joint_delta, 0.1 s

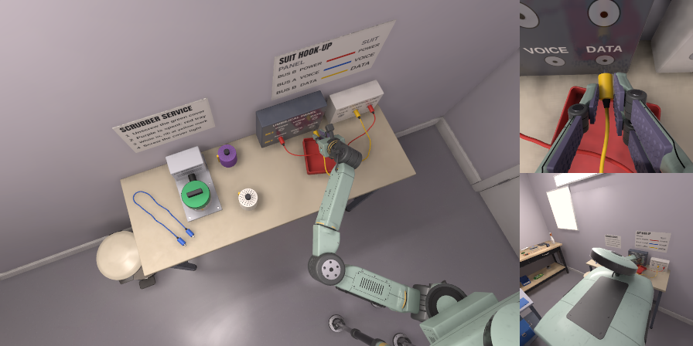R joints -51 100 84 96 108 63 -44, 915 -1 79, 67 -9 -74, -13 -99 0, 17. Torso joints 587. Base. Camera 537 455 1268, 28 -14 -95, -44 -90 0

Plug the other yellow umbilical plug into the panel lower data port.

R505488507488505484518483 B500500500
